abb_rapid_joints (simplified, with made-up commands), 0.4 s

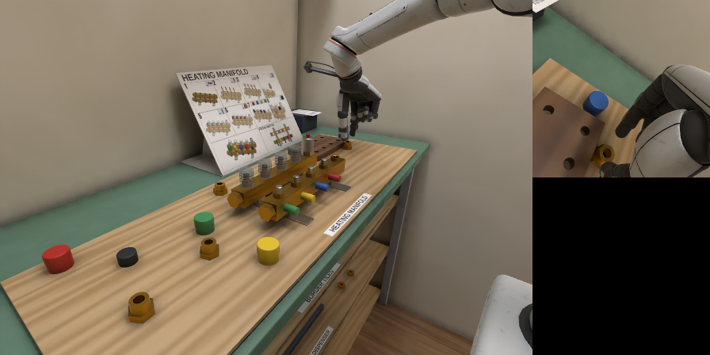R joints 23 28 79 -58 72 60, 646 -365 65, 0 0 -100, 5 -100 0, 21, tips 21 37 177, 21 97 178, 9 62 105, -14 57 93, -31 56 85. Torso joints 325. Base. Camera 209 499 321, 63 -66 -41, -73 -68 -2
MoveAbsJ [22.7,27.8,79.3,-58.1,71.7,60.2], v10, fine, tool0;
g_MoveTo 21.4;
Set_thumb [21.2,36.7,176.6];
Set_index [21.4,96.7,178.1];
Set_middle [9.0,62.0,105.0];
Set_ring [-13.9,57.4,93.3];
Set_little [-30.6,55.9,84.9];
Set_torso [325.3];
Set_base [0.0,0.0,0.0];

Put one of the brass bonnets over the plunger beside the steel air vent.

MoveAbsJ [22.7,28.9,81.7,-58.2,68.4,63.9], v80, fine, tool0;
g_MoveTo 20.9;
Set_thumb [21.4,37.2,176.6];
Set_index [21.0,96.4,178.0];
Set_middle [8.9,62.1,104.7];
Set_ring [-13.9,57.4,93.4];
Set_little [-30.1,56.0,84.3];
Set_base [0.0,-0.1,0.0];
